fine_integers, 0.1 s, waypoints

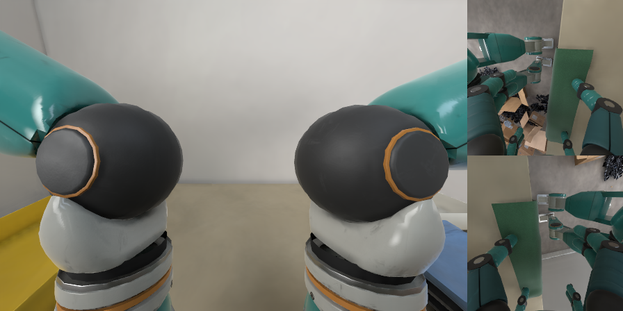R 240 -77 31, -27 0 -96, -96 -2 27, 90, tips 0 -54 146, 12 53 147, -12 53 147. L 241 71 32, -27 0 -96, 96 0 -27, 89, tips 0 53 146, 12 -53 146, -12 -53 147. Base. Head 0 14. Camera 200 0 287, 97 0 -25, 0 -100 0
24036,-7729,3087,20934,-20625,-2863,9043,0,-5439,14550,1151,5285,14656,-1151,5343,14683,24067,7081,3199,-20807,-20721,2876,8882,0,5283,14628,1152,-5314,14631,-1151,-5305,14666,0,0,0,16,2499

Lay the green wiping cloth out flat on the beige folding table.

24079,-7704,2904,20828,-20543,-3010,9408,0,-5762,14614,1152,5350,14642,-1152,5372,14670,24119,7074,2935,-20687,-20613,3043,9372,0,5750,14566,1151,-5299,14616,-1152,-5289,14664,-6,28,0,16,2554
